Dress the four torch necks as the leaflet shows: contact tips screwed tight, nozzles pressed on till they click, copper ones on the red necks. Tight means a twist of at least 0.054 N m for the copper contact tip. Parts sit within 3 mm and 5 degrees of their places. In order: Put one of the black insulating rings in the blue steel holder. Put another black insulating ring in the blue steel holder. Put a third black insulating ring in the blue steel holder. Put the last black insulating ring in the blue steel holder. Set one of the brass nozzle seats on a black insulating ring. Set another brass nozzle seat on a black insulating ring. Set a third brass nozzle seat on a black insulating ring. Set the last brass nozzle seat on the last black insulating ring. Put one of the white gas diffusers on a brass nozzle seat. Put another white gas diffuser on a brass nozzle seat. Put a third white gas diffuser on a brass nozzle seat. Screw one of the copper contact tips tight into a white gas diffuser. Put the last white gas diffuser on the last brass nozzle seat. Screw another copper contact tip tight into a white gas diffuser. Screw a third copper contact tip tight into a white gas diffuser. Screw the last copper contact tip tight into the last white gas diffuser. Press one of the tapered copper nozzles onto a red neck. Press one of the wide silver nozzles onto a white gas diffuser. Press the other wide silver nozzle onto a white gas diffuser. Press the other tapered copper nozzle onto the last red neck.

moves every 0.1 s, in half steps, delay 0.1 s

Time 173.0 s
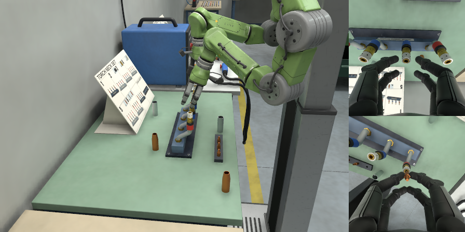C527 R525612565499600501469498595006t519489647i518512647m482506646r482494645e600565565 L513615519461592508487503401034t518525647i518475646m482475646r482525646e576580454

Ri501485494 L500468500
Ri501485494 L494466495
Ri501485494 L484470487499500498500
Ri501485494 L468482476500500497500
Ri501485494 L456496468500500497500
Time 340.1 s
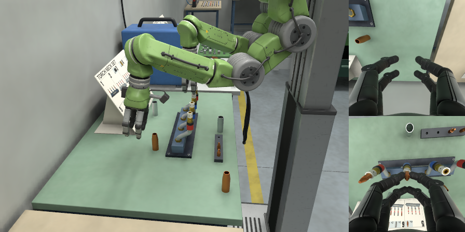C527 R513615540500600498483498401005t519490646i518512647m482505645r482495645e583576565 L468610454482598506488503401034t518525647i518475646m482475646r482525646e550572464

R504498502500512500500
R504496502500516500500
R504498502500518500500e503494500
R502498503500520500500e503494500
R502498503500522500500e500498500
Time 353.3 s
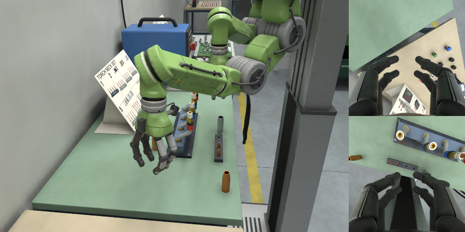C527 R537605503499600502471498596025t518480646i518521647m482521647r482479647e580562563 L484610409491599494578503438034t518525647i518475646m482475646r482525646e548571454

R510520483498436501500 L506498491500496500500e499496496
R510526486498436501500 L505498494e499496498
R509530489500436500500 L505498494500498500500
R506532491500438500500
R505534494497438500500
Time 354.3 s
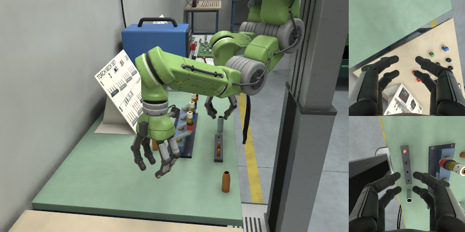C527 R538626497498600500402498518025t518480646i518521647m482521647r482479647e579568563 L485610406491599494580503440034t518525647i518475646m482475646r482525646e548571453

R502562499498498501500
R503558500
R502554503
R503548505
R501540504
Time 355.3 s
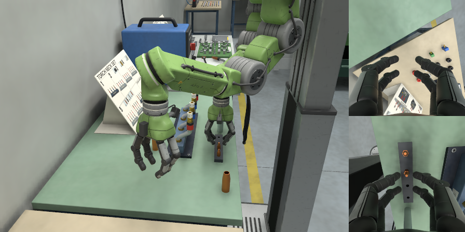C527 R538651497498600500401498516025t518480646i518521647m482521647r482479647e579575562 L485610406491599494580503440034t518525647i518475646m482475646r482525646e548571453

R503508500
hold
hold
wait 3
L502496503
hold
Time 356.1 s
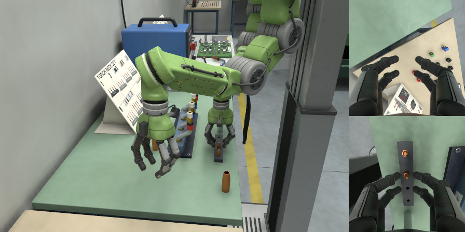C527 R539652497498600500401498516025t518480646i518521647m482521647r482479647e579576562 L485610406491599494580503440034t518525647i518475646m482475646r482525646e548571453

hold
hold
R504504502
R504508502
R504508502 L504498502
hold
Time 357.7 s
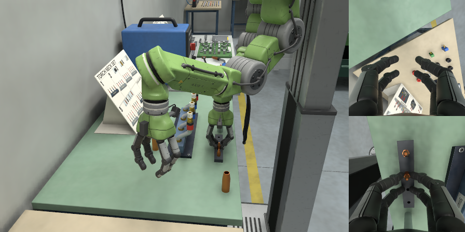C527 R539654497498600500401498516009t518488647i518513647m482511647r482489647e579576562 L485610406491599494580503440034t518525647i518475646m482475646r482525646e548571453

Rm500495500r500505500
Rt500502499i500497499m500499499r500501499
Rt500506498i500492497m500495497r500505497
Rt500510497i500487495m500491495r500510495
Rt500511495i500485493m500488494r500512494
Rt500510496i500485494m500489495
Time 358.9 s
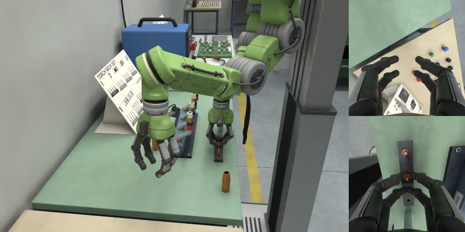C527 R539651497498600500401498516006t518490647i518512647m482506645r482495645e579575563 L485610406491599494580503440034t518525647i518475646m482475646r482525646e548571453

R504458502500502500500
R503452500500506500500
R504446499502508499500
R506442501502512499500
R506438501500516500500
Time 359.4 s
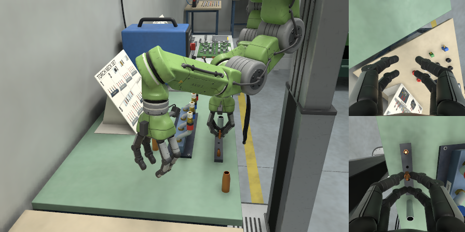C527 R540637497498600500402498522006t518490647i518512647m482506645r482495645e580572564 L485610406491599494580503440034t518525647i518475646m482475646r482525646e548571453

R504434502500518500500
R501432504502520499500
R496430505502522499500
R492434510502522499500
R488438518500522500500
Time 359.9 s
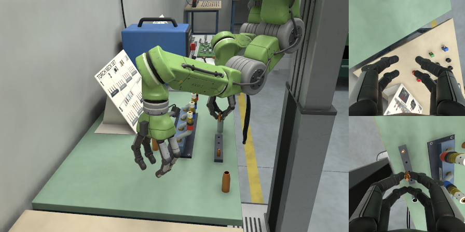C527 R539619499499600500408499540006t518490647i518512647m482506645r482495645e580566564 L485610406491599494580503440034t518525647i518475646m482475646r482525646e548571453

R481444528501522502500
R472450537503522500500
R464464542502520499500e500490500 Le500498500
R458480549502520499500
R458492551501516502500
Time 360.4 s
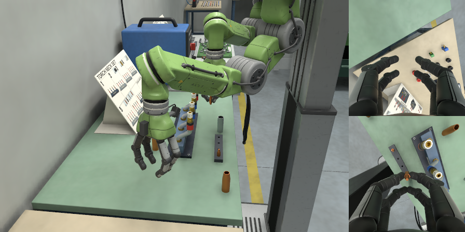C527 R530608509499600500418499557006t518490647i518512647m482506645r482495645e581562565 L485610406491599494580503440034t518525647i518475646m482475646r482525646e548571453

R461498552501512502500
R463500548501508502500
R468500542503504500500
R472502534
R476504524
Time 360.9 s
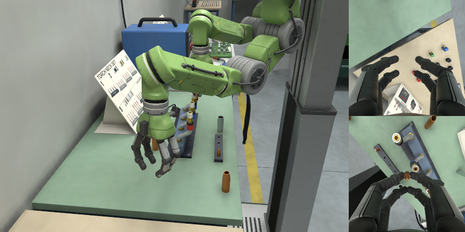C527 R520608520499600501422499563006t518490647i518512647m482506645r482495645e581561565 L485610406491599494580503440034t518525647i518475646m482475646r482525646e548571453

R486510515
R496512508
R500512503
R500510503
R501506502
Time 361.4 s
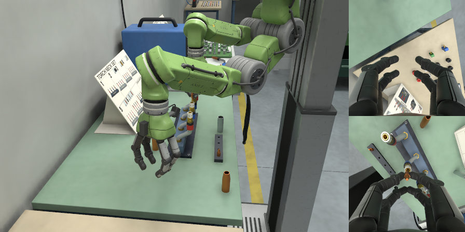C527 R517611522499600501422498563006t518490647i518512647m482506645r482495645e580563565 L485610406491599494580503440034t518525647i518475646m482475646r482525646e548571453

R501504502
hold
R500500503
hold
hold
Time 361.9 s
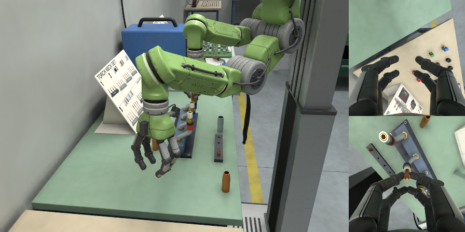C527 R517612522498600501422498563006t518490647i518512647m482506645r482495645e580563564 L485610406491599494580503440034t518525647i518475646m482475646r482525646e548571453

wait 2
R502500503
R502502503
R504502502
hold
R503500500
R501502502
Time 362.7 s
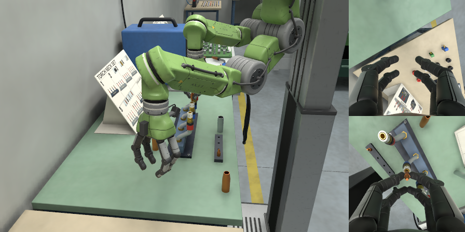C527 R517612522498600501422498563006t518490647i518512647m482506645r482495645e581563565 L485610406491599494580503440034t518525647i518475646m482475646r482525646e548571453

hold
hold
R503500500
hold
hold
hold
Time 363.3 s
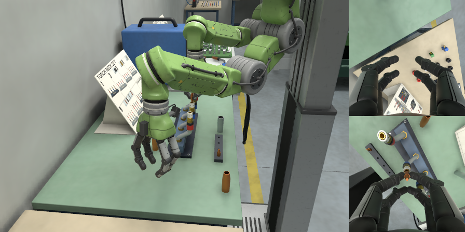C527 R517613522498600501422498563006t518490647i518512647m482506645r482495645e581563565 L485610406491599494580503440034t518525647i518475646m482475646r482525646e548571453

hold
R503500500
R502500499
R502500499
R503500500
hold
R504500502
R504502502
hold
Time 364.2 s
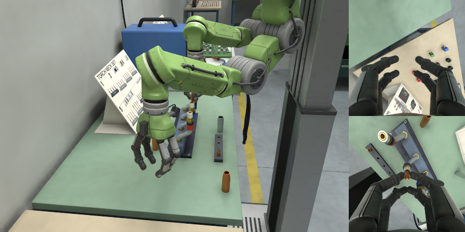C527 R517613522498600501422498563006t518490647i518512647m482506645r482495645e581564565 L485610406491599494580503440034t518525647i518475646m482475646r482525646e548571453

hold
R501500502
R501502502
R504504502
hold
R504502502
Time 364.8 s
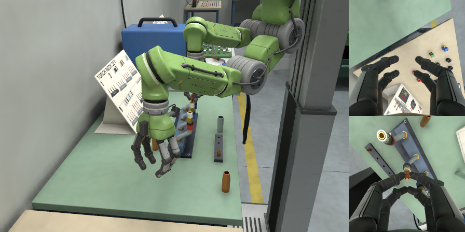C527 R517614522498600501422498563006t518490646i518512647m482506645r482495645e581564565 L485610406491599494580503440034t518525647i518475646m482475646r482525646e548571453

R503502500
hold
hold
hold
R503502500499508498500t500511495i500482492m500487494r500513494
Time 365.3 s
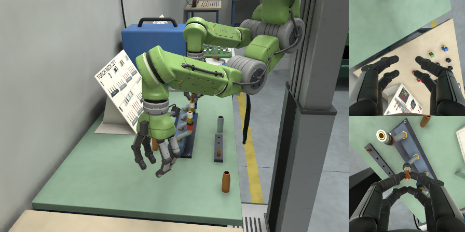C527 R517614522498600501422498563006t518490646i518512647m482506645r482495645e581564565 L485610406491599494580503440034t518525647i518475646m482475646r482525646e548571453

R504500499500516500500t500516492i500475487m500480489r500520489
R506500498500524500500m500479488r500521488
R508500497500532500500i500474487
R508500494500540500500t500516492
R507500493500544500500
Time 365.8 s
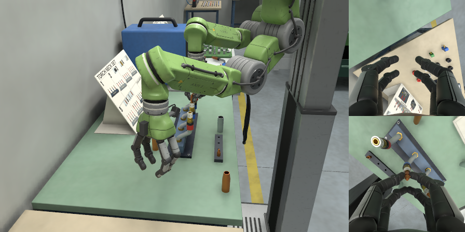C527 R518614521499600501441498581005t518491646i518512647m482505645r482495645e581566565 L485610406491599494580503440034t518525647i518475646m482475646r482525646e548571453

R505500494500546500500
R505500494500548500500
R504500495500548500500
R504502495500546500500
R503502493500546500500
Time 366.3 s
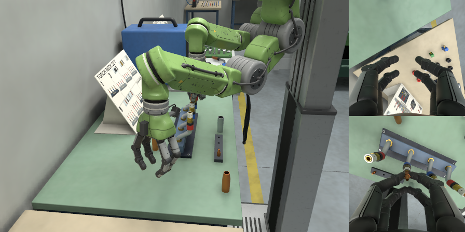C527 R519615520499600502481498598005t518491646i518512646m482505645r482495645e580568564 L485610406491599494580503440034t518525647i518475646m482475646r482525646e548571453

R501500494500546500500
R501502494498546501500
R501502494498548501500
R501500494500548500500
R501500494499546498500
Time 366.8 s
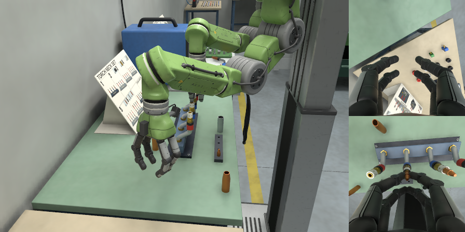C527 R519615518499600502526498597005t518490646i518512646m482505645r482495645e578571563 L485610406491599494580503440034t518525647i518475646m482475646r482525646e548571453

R499500496499546498500
R499500496500546500500
R498500494500548500500
R497500495500546500500
R498500497500546500500
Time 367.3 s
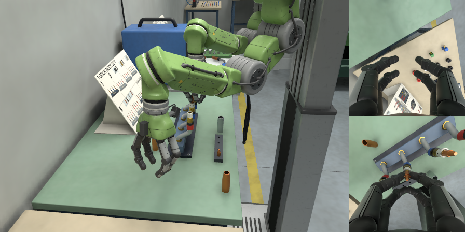C527 R519615516501600502565498576005t518490646i518512646m482505645r482495645e576573561 L485610406491599494580503440034t518525647i518475646m482475646r482525646e548571453

R496500498500546500500
R496500498500548500500
R494500499500548500500
R494500499500546500500
R494500499500546500500
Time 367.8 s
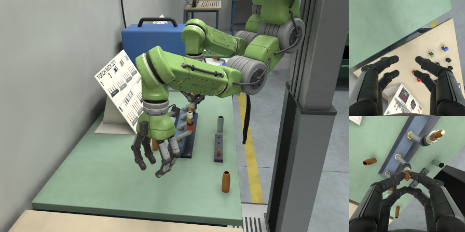C527 R517615514502600501592498540005t518490646i518512646m482505645r482495645e574575559 L485610406491599494580503440034t518525647i518475646m482475646r482525646e548571453

R496500501498546501500
R496500501498546501500
R496502501500546500500e495498496
R496502501500546500500e495494496
R496502501500546500500
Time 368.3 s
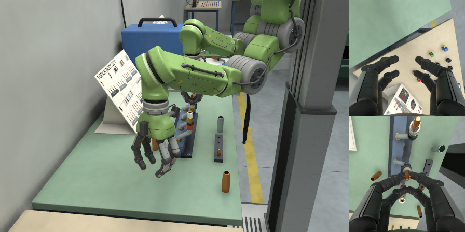C527 R515615513502600501600498497005t518490646i518512646m482505645r482495645e573575558 L485610406491599494580503440034t518525647i518475646m482475646r482525646e549570453

R497500502500548500500
R497500502500548500500e497500500
R495500503500546500500e498500501 Le500506500
R496500505498546501500e498502501
R498500504498546501500
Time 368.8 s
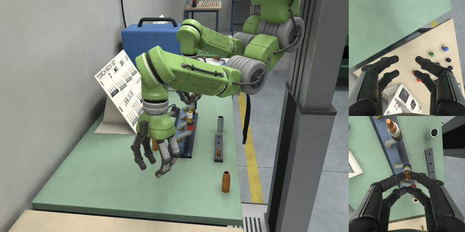C527 R513615514502600500589498454005t518490646i518511646m482505645r482495645e571576558 L485610406491599494580503440034t518525647i518475646m482475646r482525646e548571453

R498500504500546500500
R496500505500548500500e497500500
R496500505500548500500e498498501
R497500507500546500500e501496502
R500500507500546500500
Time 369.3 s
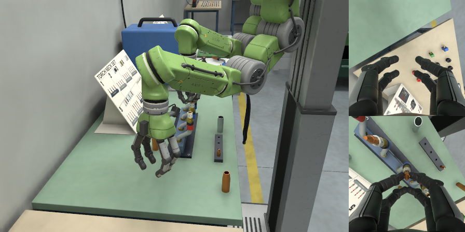C527 R511615515502600499560498420005t518490646i518511646m482505645r482495645e571576558 L485610406491599494580503440034t518525647i518475646m482475646r482525646e549570453

R500502507500548500500
R501502509500546500500i499476488e502502503 Le500502500
R501500509500546500500e505500504
R503502508500548500500e505504504
R504500509500548503500e505502504
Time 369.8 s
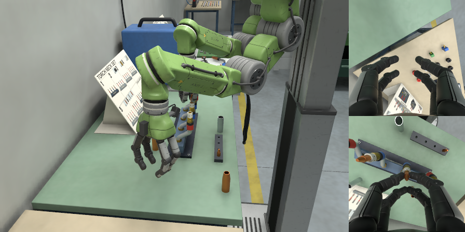C527 R510615516501600499520498402005t518490646i518511646m482505645r482495645e571576558 L485610406491599494580503440034t518525647i518475646m482475646r482525646e549571453

R506500508500546500500e505500504
R505500507500546500500e504500502
R506500508500548500500e505498504 Le500502500
R507500510500548500500e506500505
R506500508500546500500e505504504
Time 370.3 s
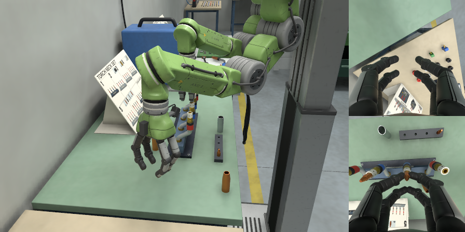C527 R510615518500600498475498403005t518490646i518511646m482505645r482495645e572576559 L485610406491599494580503440034t518525647i518475646m482475646r482525646e549571453

R507500507500546500500i499476488e505502504
R507502507500548500500i499476488e506500505
R507502507500548500500i499476488e505502504
R509500506500546500500i499476488e505504504
R509500506500546500500i499476488e508502504
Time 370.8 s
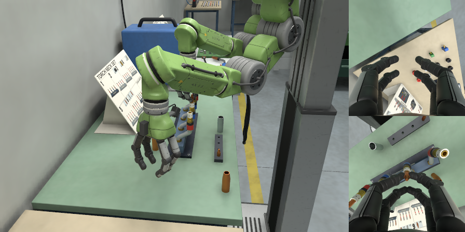C527 R511615520500600498436498423005t518490646i518511646m482505645r482495645e574576560 L485610406491599494580503440034t518525647i518475646m482475646r482525646e548571453

R509500503500546500500t501517492i498476488e508500504
R509500503500546500500i498476488e508500504
R511500505500548500500i498476488e508500504
R509500503500548500500i498476488e508502504
R511502502500546500500i498476488
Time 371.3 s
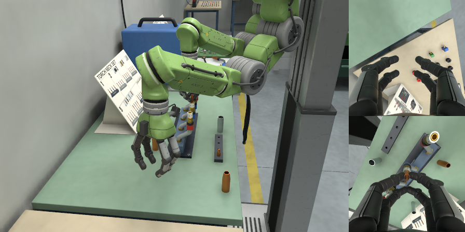C527 R512615522499600499409498459005t518490646i518511646m482505645r482495645e575576561 L485610406491599494580503440034t518525647i518475646m482475646r482525646e548571453

R511500502500546500500i498476487
R511500502500546500500i498476488
R510500500500546500500i498476488
R510500500500542500500i498476488
R509500499500536500500i498476488
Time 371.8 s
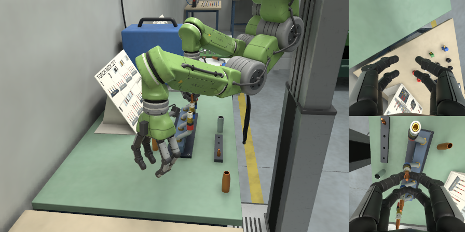C527 R514615523498600499400498501005t518490646i518512647m482505645r482495645e576578562 L485610406491599494580503440034t518525647i518475646m482475646r482525646e548571453

R509500499500528500500i498475488
R507500500500518500500i498475488
R504500499500508500500i498475488
Ri498475487
Ri498475487
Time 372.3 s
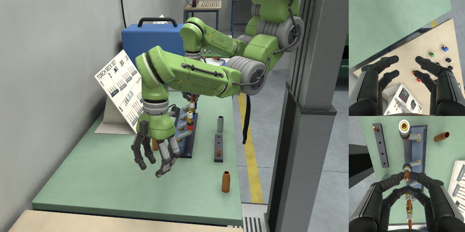C527 R515615523498600499401498516006t518490646i518512647m482506645r482495645e577579562 L485610406491599494580503440034t518525647i518475646m482475646r482525646e548571453

Ri498475487
Rt500513494i499481491m500484492r500516492
Rt500504499i500493498m500494498r500506498
Rt500499500i500501500m500501500r500499500
Rt500499500i500501500m500501500r500499500
Rt500498499i500501499m500502499r500498499
Rt500498500i500501500m500502500r500498500
Rt500494500i500505500m500507500r500493500
Rt500492500i500509500m500511501r500488501
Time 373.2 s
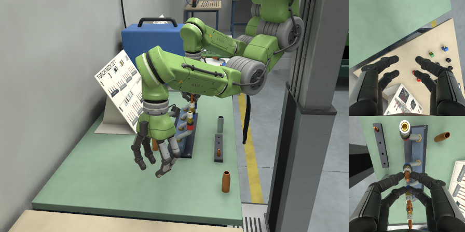C527 R515615523498600500401498516013t518486646i518515647m482509645r482491645e577579562 L485610406491599494580503440034t518525647i518475646m482475646r482525646e548571453

Rt500493500i500507500m500511501r500489501
Ri500503500r500492501
hold
Rt500499500r500498500
R501498502500498500500m500501500
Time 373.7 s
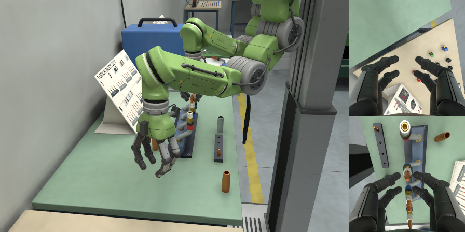C527 R515615523498600500401498516026t518479646i518521647m482520646r482480646e577579562 L485610406491599494580503440034t518525647i518475646m482475646r482525646e548571453

R501498502500490500500
R501500502500480500500
R497500502500466500500
R495500503500452500500
R494500502500442500500
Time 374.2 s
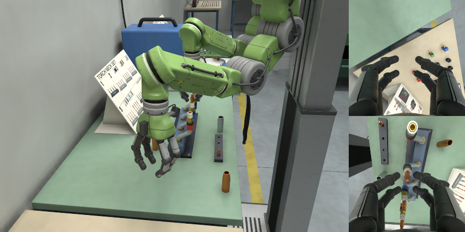C527 R513615522499600499400499490026t518479646i518521647m482521646r482479646e576578562 L485610406491599494580503440034t518525647i518475646m482475646r482525646e548571453

R493500500500436500500
R492498499500432503500
R492498496498432501500
R494498495500432500500
R494498495500432500500
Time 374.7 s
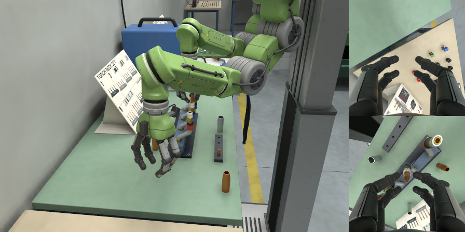C527 R511615521499600498426498433026t518479646i518521647m482521646r482479646e574576561 L485610406491599494580503440034t518525647i518475646m482475646r482525646e548571453

R497500495500432500500
R497502495500432500500
R498500494498432501500
R497498492498432501500
R499498491501432502500
